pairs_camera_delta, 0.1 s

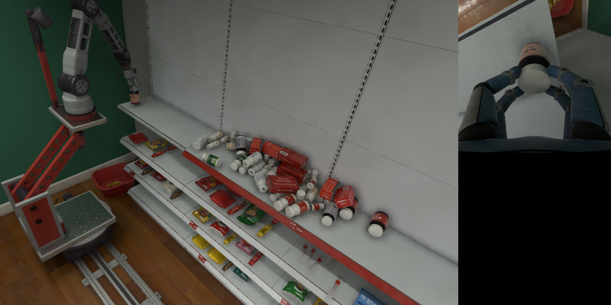R -684 -464 2054, 10 75 66, -46 -55 70, 38, tips 19 -27 146, 18 27 146, -18 24 146, -18 -25 146. Base. Camera 952, 9 -82 -56

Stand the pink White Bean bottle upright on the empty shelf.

position x=+0 y=+2 z=+1 grip=-15 thumb thumb_x=-1 thumb_y=+26 thumb_z=-11 index index_x=+4 index_y=-37 index_z=-17 middle middle_x=+4 middle_y=-33 middle_z=-14 ring ring_x=+4 ring_y=+32 ring_z=-14 | base forward=+0 left=+0 turn_left=+0.0
